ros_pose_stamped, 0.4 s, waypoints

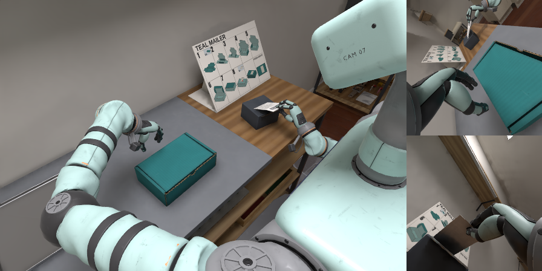R 388 -432 975, 95 -20 -23, 23 -4 97, 0, tips 13 35 103, 18 42 105, 5 43 105. L 559 41 988, 13 1 -99, -6 100 0, 44, tips 13 -12 105, 17 -68 106, 4 -68 105. Base. Camera 23 332 1575, 52 -51 -68, -70 -71 0
right_pose: {position: {x: 0.3883, y: -0.4317, z: 0.9752}, orientation: {x: 0.609, y: 0.497, z: 0.389, w: 0.481}}
right_gripper: {position: 0.0000}
right_thumb: {thumb_x: 0.0131, thumb_y: 0.0352, thumb_z: 0.1033}
right_index: {index_x: 0.0176, index_y: 0.0419, index_z: 0.1054}
right_middle: {middle_x: 0.0046, middle_y: 0.0429, middle_z: 0.1048}
left_pose: {position: {x: 0.5591, y: 0.0414, z: 0.9880}, orientation: {x: -0.032, y: 0.997, z: 0.003, w: 0.067}}
left_gripper: {position: 0.0436}
left_thumb: {thumb_x: 0.0129, thumb_y: -0.0116, thumb_z: 0.1046}
left_index: {index_x: 0.0173, index_y: -0.0678, index_z: 0.1055}
left_middle: {middle_x: 0.0035, middle_y: -0.0678, middle_z: 0.1049}
base: {forward: 0.0000, left: 0.0000, turn_left: 0.000}

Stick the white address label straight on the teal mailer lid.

right_pose: {position: {x: 0.3734, y: -0.4254, z: 1.0057}, orientation: {x: 0.604, y: 0.512, z: 0.392, w: 0.469}}
right_thumb: {thumb_x: 0.0152, thumb_y: 0.0572, thumb_z: 0.0923}
right_index: {index_x: 0.0157, index_y: 0.0242, index_z: 0.0964}
right_middle: {middle_x: 0.0044, middle_y: 0.0356, middle_z: 0.1011}
left_gripper: {position: 0.0441}
left_thumb: {thumb_x: 0.0130, thumb_y: -0.0115, thumb_z: 0.1044}
left_index: {index_x: 0.0173, index_y: -0.0680, index_z: 0.1056}
left_middle: {middle_x: 0.0035, middle_y: -0.0672, middle_z: 0.1054}
